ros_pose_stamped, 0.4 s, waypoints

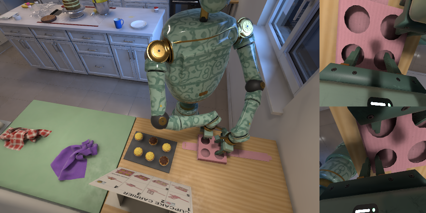R 306 -46 23, -2 2 -100, 84 -54 -3, 14. L 401 -20 17, -17 -26 -95, -82 57 0, 68. Base. Camera 639 -462 940, -58 21 -79, 39 92 -4
right_pose: {position: {x: 0.3060, y: -0.0464, z: 0.0229}, orientation: {x: -0.877, y: -0.481, z: 0.006, w: 0.015}}
right_gripper: {position: 0.0140}
left_pose: {position: {x: 0.4008, y: -0.0198, z: 0.0167}, orientation: {x: 0.458, y: -0.875, z: 0.076, w: 0.139}}
left_gripper: {position: 0.0681}
base: {forward: 0.0000, left: 0.0000, turn_left: 0.000}

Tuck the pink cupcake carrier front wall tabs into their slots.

right_pose: {position: {x: 0.3103, y: -0.0505, z: 0.0125}, orientation: {x: -0.878, y: -0.478, z: 0.004, w: 0.011}}
right_gripper: {position: 0.0061}
left_pose: {position: {x: 0.3988, y: -0.0174, z: 0.0095}, orientation: {x: 0.457, y: -0.875, z: 0.074, w: 0.139}}
left_gripper: {position: 0.0695}
